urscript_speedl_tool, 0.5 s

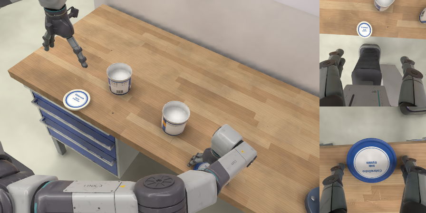R 271 933 438, 0 100 0, -86 0 50, 126, tips 0 -75 145, 12 74 147, -12 74 147. L -251 611 679, 0 100 0, 86 0 -50, 126, tips 0 75 145, 12 -74 147, -12 -74 147. Camera 948, 7 78 62, 100 -9 0

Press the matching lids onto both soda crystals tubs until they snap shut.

speedl(in_tool([0.000, 0.000, 0.000, 0.00, 0.00, 0.00]), a=5) # right
rq_move(25) # right
set_thumb([0.000, 0.021, 0.000]) # right
set_index([0.000, -0.021, 0.000]) # right
set_middle([0.000, -0.021, 0.000]) # right
speedl(in_tool([0.000, 0.000, 0.000, 0.00, 0.00, 0.00]), a=5) # left
rq_move(0) # left
set_thumb([0.000, 0.000, 0.000]) # left
set_index([0.000, 0.000, 0.000]) # left
set_middle([0.000, 0.000, 0.000]) # left
